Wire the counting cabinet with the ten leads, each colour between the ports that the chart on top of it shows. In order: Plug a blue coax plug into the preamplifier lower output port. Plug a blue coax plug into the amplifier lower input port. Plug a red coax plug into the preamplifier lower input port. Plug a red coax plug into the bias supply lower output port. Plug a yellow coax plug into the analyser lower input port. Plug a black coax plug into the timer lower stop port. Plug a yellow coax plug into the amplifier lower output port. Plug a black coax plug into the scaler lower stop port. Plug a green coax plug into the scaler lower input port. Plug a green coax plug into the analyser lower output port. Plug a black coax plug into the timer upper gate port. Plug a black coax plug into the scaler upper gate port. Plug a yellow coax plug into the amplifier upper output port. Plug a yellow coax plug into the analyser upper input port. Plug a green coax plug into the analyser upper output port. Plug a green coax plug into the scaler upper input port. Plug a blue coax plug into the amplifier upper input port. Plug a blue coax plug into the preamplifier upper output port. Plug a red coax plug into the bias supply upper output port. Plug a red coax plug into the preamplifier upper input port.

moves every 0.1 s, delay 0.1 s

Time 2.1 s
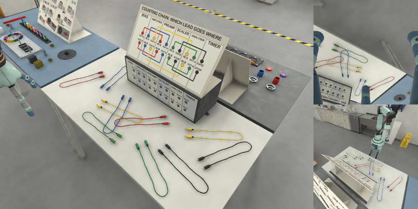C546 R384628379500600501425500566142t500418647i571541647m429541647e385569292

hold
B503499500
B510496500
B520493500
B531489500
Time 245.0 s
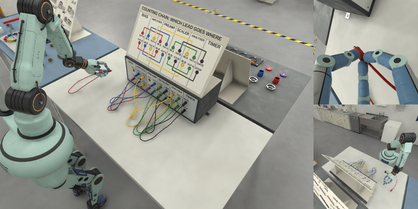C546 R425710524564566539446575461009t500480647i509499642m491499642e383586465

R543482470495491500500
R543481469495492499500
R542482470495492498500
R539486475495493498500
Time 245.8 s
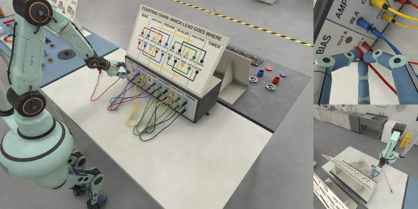C546 R457699506555571543457569442009t500480647i509499642m491500642e392579447

hold
hold
hold
R501501504503499497500
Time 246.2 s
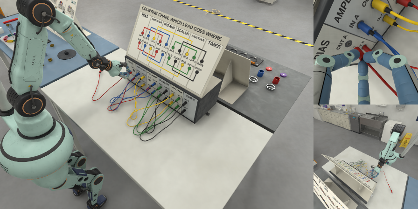C546 R458699506556571543457569442009t500480647i509499642m491500642e392580447

R503501507506499494500
R503502507505500495500
R502502505
R502501504
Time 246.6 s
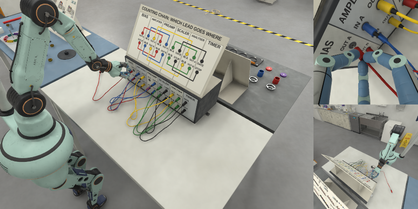C546 R459700509560565548462575446009t500480647i509499642m491500642e395582450

R503501504
R504500504
R504499505
R505499506
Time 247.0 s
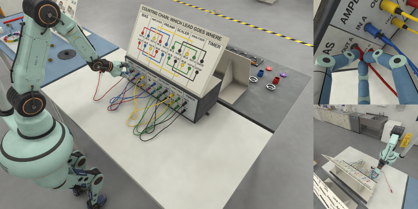C546 R460700511560565548462575446009t500480647i509499642m491500642e395582451

R507499507
R508499508
R507499508
R505499507m518494488
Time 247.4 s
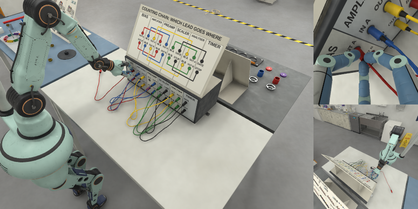C546 R461700512559565547462575446008t500481647i508501642m491502643e396583451

R504499505i483493488
R502500502
R499500499i482492488
R498500497
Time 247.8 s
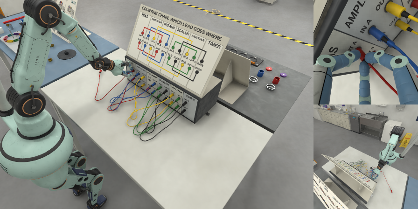C546 R461700512559565547462575446009t500481647i509501642m491502643e396583451

R497500496
hold
hold
Ri484497490m518497489
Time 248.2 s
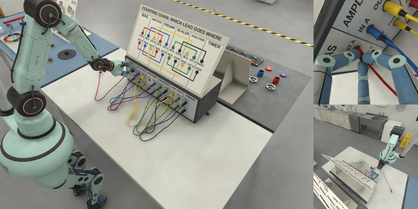C546 R461700511560564548462575446009t500480647i507498641m491499642e396583451

hold
Rt500497499i504507502m498506501
Ri518515507m485513505
Rt500497499i520517507m482516506
Rt500499500i514513505m486513505
R499499499i502503501m498504501
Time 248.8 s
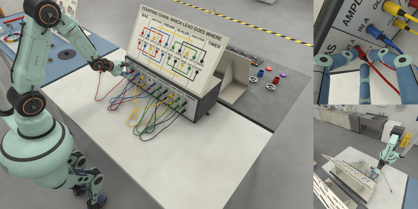C546 R460700511560564548462575446032t500477646i522511647m478511647e395583451

R496491498499500501500i496499499m503499499
R491483497497500501500m504497499
R484481499494499502500i497498499
R477483504492496505500
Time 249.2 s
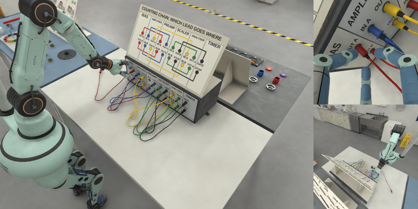C546 R458695510559566546461573444032t500477647i521512647m479512647e390579446

R473490510491493508500
R473498513492490510500
R473503515494488511500
R474506515496487511500
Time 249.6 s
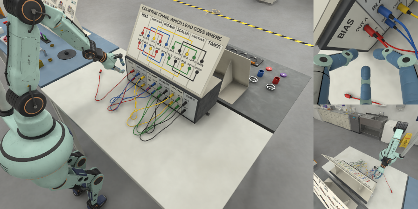C546 R446693514545578543461561431030t500477647i520512647m480512647e385576443

R474509515498487510500
R475509515500486509500
R474510516503485509500
R475512516506486508500
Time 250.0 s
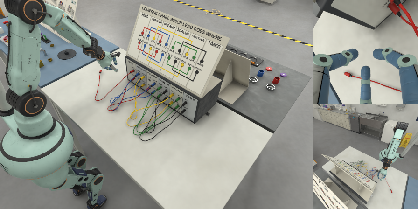C546 R434697521524585547467553422030t500477647i520512647m480512647e386577446

R475514516508486506500
R474515516509486505500
R474517516511486503500
R473520516513487501500
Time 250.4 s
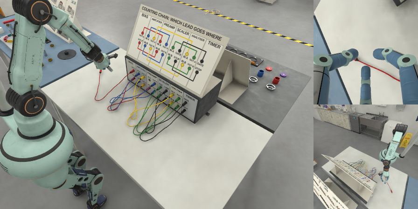C546 R422703528506580560479560423030t500477647i520511647m480512647e391581452

R472521516514488499500
R471523515514490497500
R474524513514492495500
R478525510513495494500
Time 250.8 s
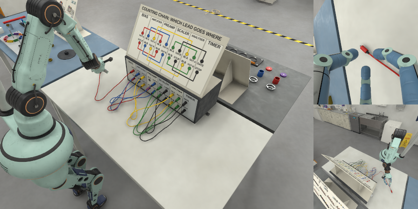C546 R409712536497566575493575434030t500477647i520511647m480512647e396590464

R486522505509498495500
R493517502504500496500
R498510500502500498500
hold
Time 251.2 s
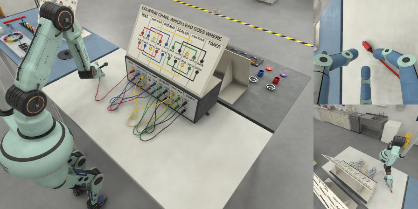C546 R404720538499558582501582442030t500477647i520511647m480512647e398598472

hold
hold
R498503510t500503499i496498499m504498499
R498506519501499500500t500512495i485491492m516491492
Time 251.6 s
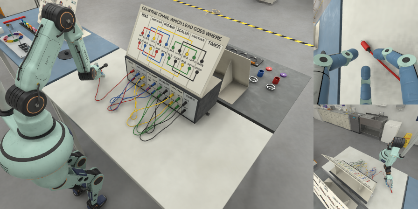C546 R404720538499557582501582443030t500477647i520511647m480512647e398599473

R498509519502499500500t500505498i493496497m507496497
R499511513t500514494i483490491m517490490
R499512508502500500500t500498501i502501502m498501502
R499512505t500506498i493496497m508495497
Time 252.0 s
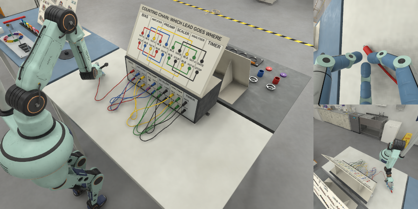C546 R403724546498556583501583444002t500488642i507504641m493504640e399605478

R500509502t500491505i510507506m490506506
R501507501
Ri511508506
Rm495504502
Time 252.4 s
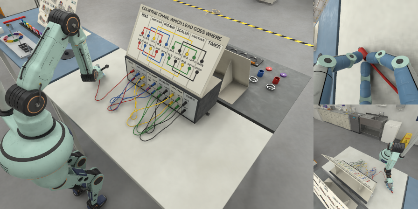C546 R404728547498554584501584446015t500482646i512506645m487506645e400608480

Ri506505502m495505502
Ri505506503
Ri490497500m510496500
Ri481492490m519491490
hold
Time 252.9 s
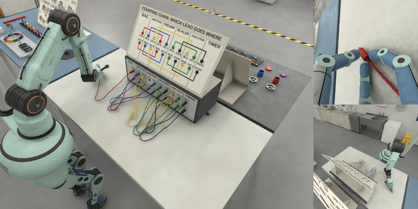C546 R404728547498555584501584445010t500480647i509504645m491504645e400608480

Ri487494491m513494491
Ri489499494m511499494
Rm510501495
hold
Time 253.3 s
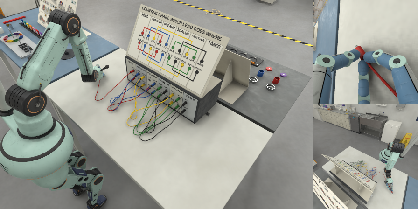C546 R404728547498555584501584445008t500480647i508500643m492500643e400608480

hold
Ri490500495
hold
hold
Ri483494488m517494488
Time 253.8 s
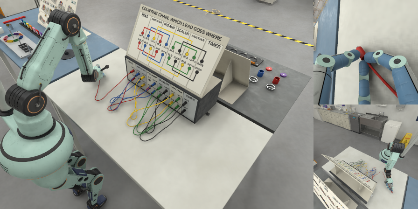C546 R404728547498555584501584445008t500480647i508501643m492501643e400608480

Ri482493487m517494487
Ri483494488
Ri483497489m517497489
Ri484498490m516499491
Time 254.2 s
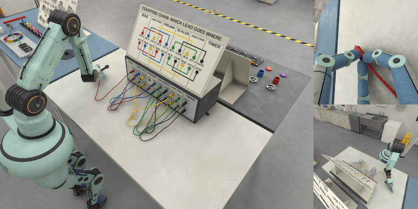C546 R404728547498555584501584445009t500480647i508498641m492498641e400608480

hold
Ri484499491
hold
hold
R500490500
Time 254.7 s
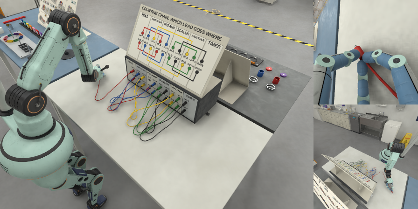C546 R404728547498555584501584445008t500480647i508498641m492498641e400608480

R503479498
R516471488500503499500
R532469477499506498500
R543474469498508497500
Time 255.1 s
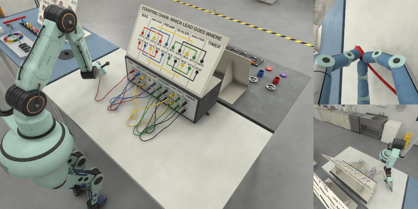C546 R411717542503555583500584445008t500480647i508498641m492498641e400598471

R548481465498510497500
R548477466499511497500
R545469467500511497500
R543464466500512497500
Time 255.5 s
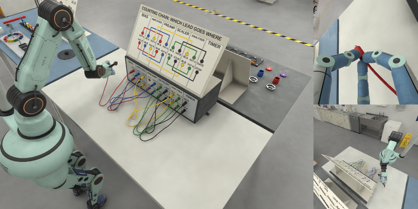C546 R432706527518556581495583444008t500480647i508498641m492498641e401588456

R541464465500512497500
R540470463500513498500
R541479459500515500500
R543490456499516502500
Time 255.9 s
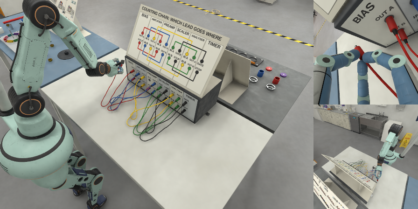C546 R450693510535555576486583446008t500480647i508498641m492498641e397580442

R545498453498517504500
R545504455498517505500
R545508457497517505500
R542512464497515505500
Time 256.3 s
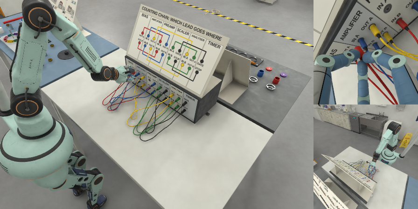C546 R469694490548560564468580450008t500480647i508498641m492498641e400580436

R537514472498513505500
R526513488499508504500
R515510501
R507506503
